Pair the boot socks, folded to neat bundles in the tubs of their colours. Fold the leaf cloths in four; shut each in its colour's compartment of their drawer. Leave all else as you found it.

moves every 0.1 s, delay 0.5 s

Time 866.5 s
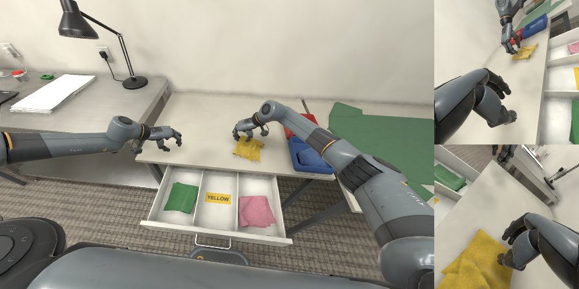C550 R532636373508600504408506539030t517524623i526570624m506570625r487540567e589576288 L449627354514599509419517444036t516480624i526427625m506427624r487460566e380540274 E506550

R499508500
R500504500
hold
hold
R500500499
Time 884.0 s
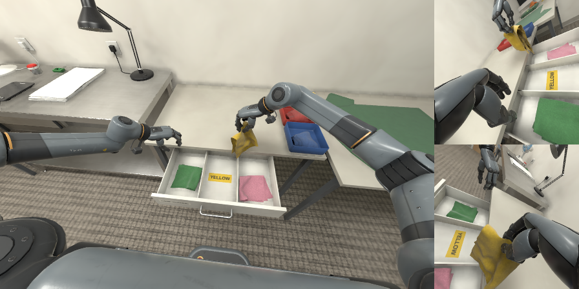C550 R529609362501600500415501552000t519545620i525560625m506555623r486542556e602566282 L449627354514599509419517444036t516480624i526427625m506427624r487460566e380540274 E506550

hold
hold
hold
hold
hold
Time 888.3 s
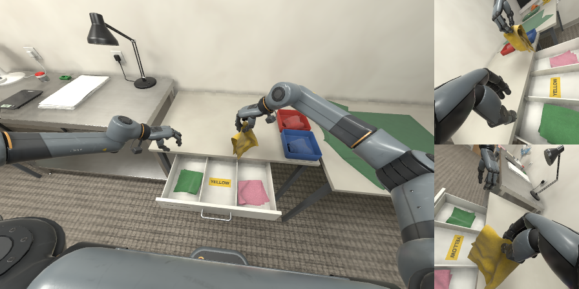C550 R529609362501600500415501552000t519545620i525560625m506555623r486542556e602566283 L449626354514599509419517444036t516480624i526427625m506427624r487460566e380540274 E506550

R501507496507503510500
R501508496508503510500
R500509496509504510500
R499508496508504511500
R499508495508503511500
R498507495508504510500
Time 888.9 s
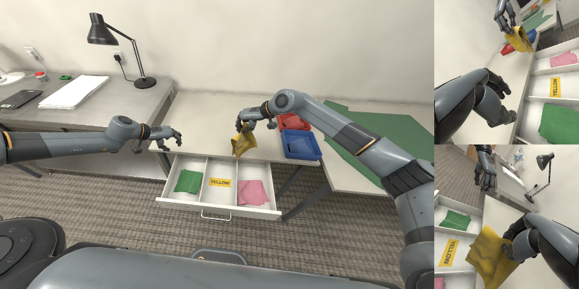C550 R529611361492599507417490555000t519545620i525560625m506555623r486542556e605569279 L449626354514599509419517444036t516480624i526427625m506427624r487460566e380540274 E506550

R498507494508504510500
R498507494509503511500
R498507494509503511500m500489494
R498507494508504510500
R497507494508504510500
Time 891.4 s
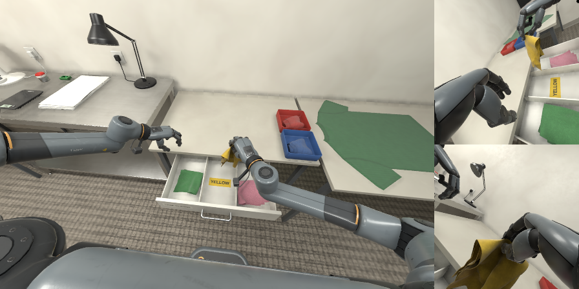C550 R517623348479576562479435573000t519546620i525560625m506555623r486542556e609589255 L449627354514599509419517444036t516480624i526427625m506427624r487460566e380540274 E506550

R492500490492508499500
R493501490489505500500
R493501488487503500500
R493501487487502500500
R493501486487502500500
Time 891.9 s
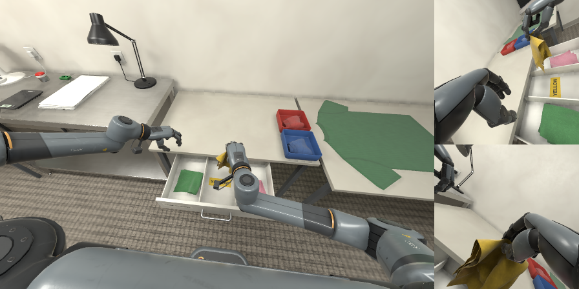C550 R513624342496579561496439579000t519546620i525560625m506555623r486542556e600598257 L449626354514599509419517444036t516480624i526427625m506427624r487460566e380540274 E506550

R493501485486502500500e490503505
R492501485486502501500
R493502485486502501500
R493502483486502500500
R494502483487502500500
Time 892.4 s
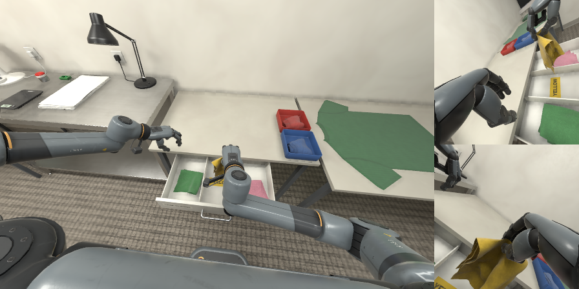C550 R509625335500591542502458591000t519545620i525560625m506555623r486542556e592603259 L449626354514599509419517444036t516480624i526427625m506427624r487460566e380540274 E506550

R494502483487502501500
R494502482486502500500
R495503481486502500500
R495503480488501501500e490505499
R495503478489501501500e492505498
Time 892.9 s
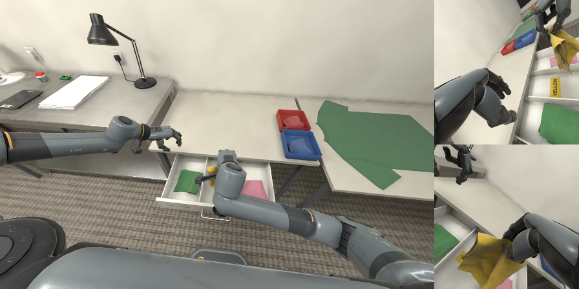C550 R505627326500598518506482598000t519545620i525560625m506555623r486542556e586606260 L449627354514599509419517444036t516480624i526427625m506427624r487460566e380540274 E506550

R496503475490501500500
R495503472490500500500
R495503470491500501500
R495503470491500501500
R496504472491500501500
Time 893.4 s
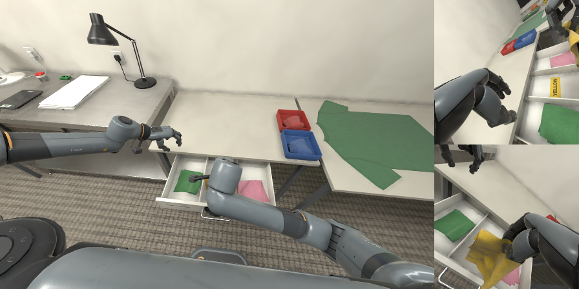C550 R502628314499600494509506599000t519545620i525560625m506555623r486542556e579610259 L449627354514599509419517444036t516480624i526427625m506427624r487460566e380540274 E506550

R497504476491500500500
R497505481492500500500
R498507487493500501500
R499514490495500501500
R499521492497500500500e507500492
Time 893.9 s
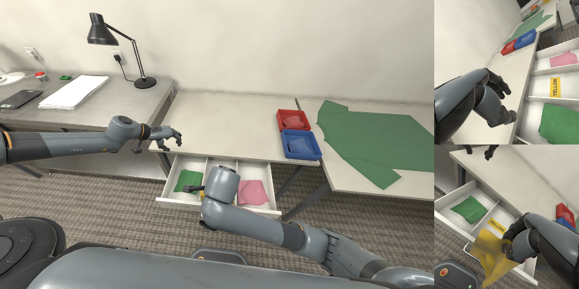C550 R499630299497597477509523597000t519545620i525560625m506554623r486542556e576613254 L449626354514599509419517444036t516480624i526427625m506427624r487460566e380540274 E506550

R500524495e508499494
R500524497499500500500e507500493
R500521498e505500494
R500517499499500500500
R500509500
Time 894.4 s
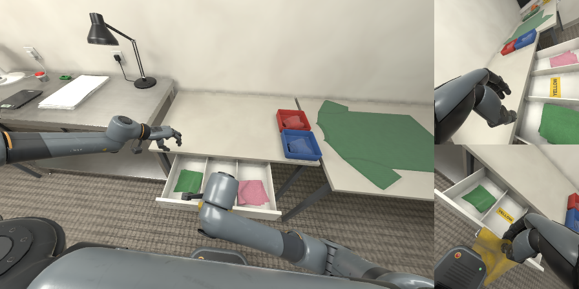C550 R498635290496594465509535593000t519545620i525560625m506554623r486542556e574616249 L449626354514599509419517444036t516480624i526427625m506427624r487460566e380540274 E506550

hold
hold
hold
hold
hold
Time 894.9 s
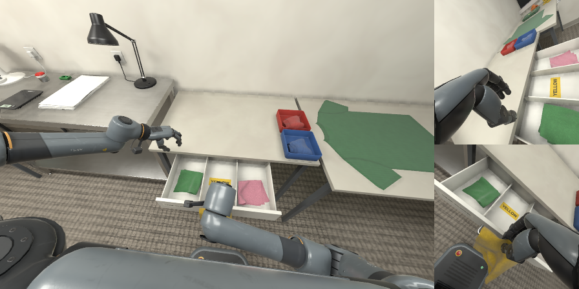C550 R498646289497593463509537593000t519545620i525560625m506554623r486542556e577616246 L449627354514599509419517444036t516480624i526427625m506427624r487460566e380540274 E506550

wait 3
R500504500
R500508501
R500511502499501501500
R500513503
R501513503
R501513504499500500500
R501511505
R500509506
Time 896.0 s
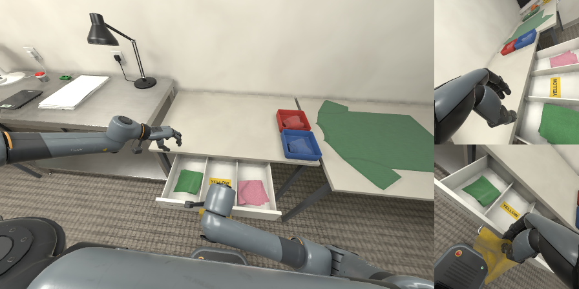C550 R498649289497593463509537593000t519545620i525560625m506554623r486542556e577616245 L449627354514599509419517444036t516480624i526427625m506427624r487460566e380540274 E506550

R500507506
R501506507
R501506510
R501505512
R501504513
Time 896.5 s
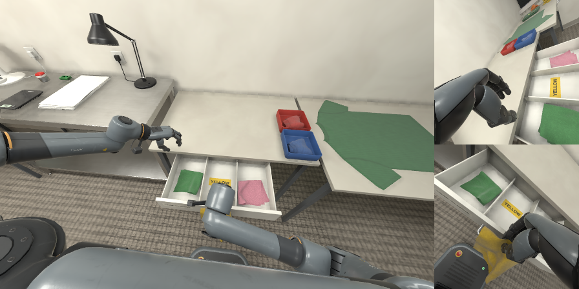C550 R498655291496592462510539592000t519545620i525560625m506554623r486542556e577616245 L449627354514599509419517444036t516480624i526427625m506427624r487460566e380540274 E506550

R502504513
R502504514t502520490
R502504514
R502504513
R502504513e500497509
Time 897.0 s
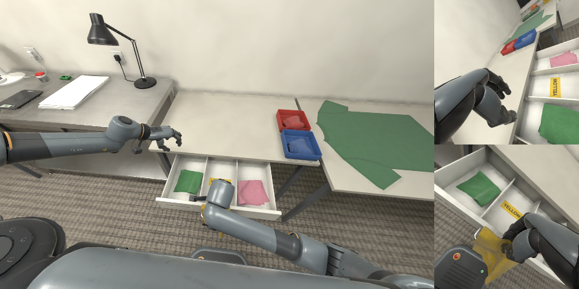C550 R499658296496592462510539592000t519545620i525560625m506554623r486542556e577615247 L449627354514599509419517444036t516480624i526427625m506427624r487460566e380540274 E506550

R502504513
R502504513
R501504512
R501503512501500500500
R501503512
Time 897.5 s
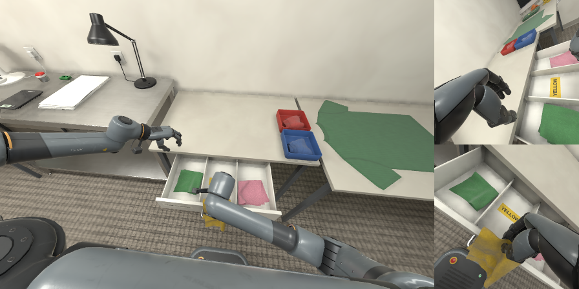C550 R500661304496592462510539592000t519545620i525560625m506554623r486542556e576615250 L449627354514599509419517444036t516480624i526427625m506427624r487460566e380540274 E506550

R502503512
R502504512
R501504512
R501503513501500500500
R502502513
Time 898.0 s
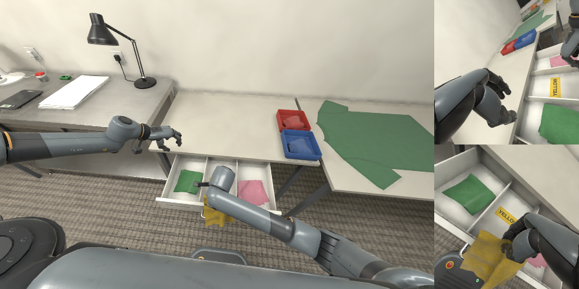C550 R500663310496592462510538592000t519545620i525560625m506554623r486542556e575614254 L449627354514599509419517444036t516480624i526427625m506427624r487460566e380540274 E506550

R502502511
R502503509
R501502507
R500501506
hold
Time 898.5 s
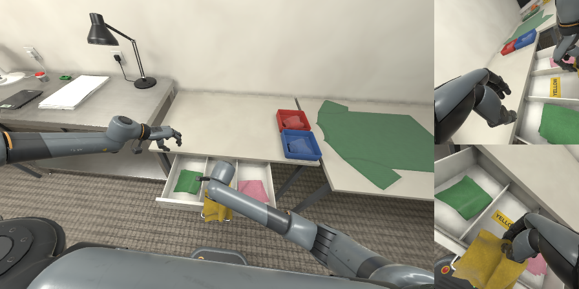C550 R501665317496593463509538592000t519545620i525560625m506554623r486542556e574613257 L449627354514599509419517444036t516480624i526427625m506427624r487460566e380540274 E506550

R500500501
hold
hold
hold
hold
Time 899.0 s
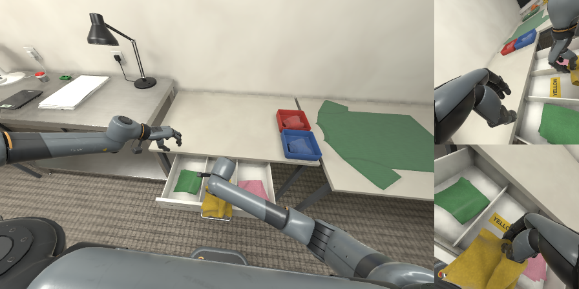C550 R502666322496593463509537592000t519545620i525560625m506554623r486542556e573612259 L449627354514599509419517444036t516480624i526427625m506427624r487460566e380540274 E506550

hold
R500500503
R501501507
R501502511
R501503512
R501503513
R501504512501500500500
R501505512
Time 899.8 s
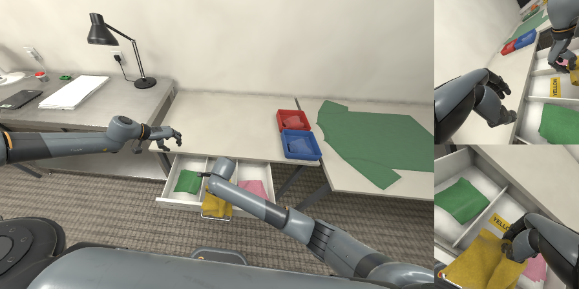C550 R502666322496593463510537592000t519545620i525560625m506554623r486542556e572612260 L449627354514599509419517444036t516480624i526427625m506427624r487460566e380540274 E506550

R501505512
R501505512
R501505511e497495509
R501505511
R501506511
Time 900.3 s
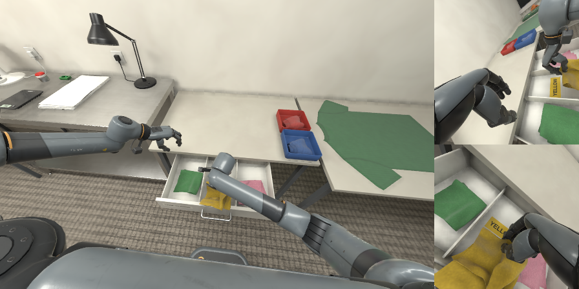C550 R502668328496593463509537592000t519545620i525560625m506554623r486542556e570611263 L449627354514599509419517444036t516480624i526427625m506427624r487460566e380540274 E506550

R501507511
R500507510
R500508509
R501509509
R501509510
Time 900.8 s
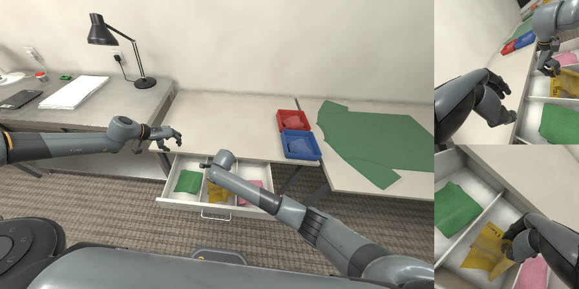C550 R503671335496593463509537592000t519545620i525560625m506554623r486542556e568609267 L449627354514599509419517444036t516480624i526427625m506427624r487460566e380540274 E506550

R500510509
R500510508
R500510508
R500510508
R500511507
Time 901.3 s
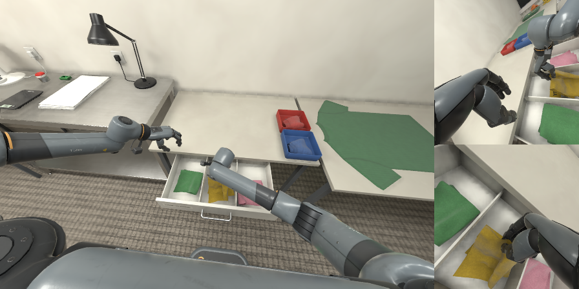C550 R503675340496593463509537592000t519545620i525560625m506554623r486542556e565608270 L449627354514599509419517444036t516480624i526427625m506427624r487460566e380540274 E506550

R500512506
R500512505
R500512505
R500511505
R501510505
